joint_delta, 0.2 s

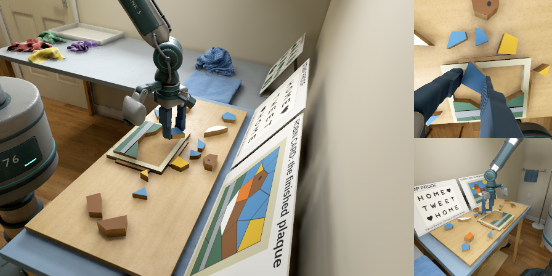R joints -38 39 108 -1 33 -134, 448 324 79, 1 0 -100, -13 -99 0, 41. Torso joints 255. Camera 887 -199 554, -41 71 -58, 83 55 9

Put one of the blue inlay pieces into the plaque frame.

R482492515509493415497
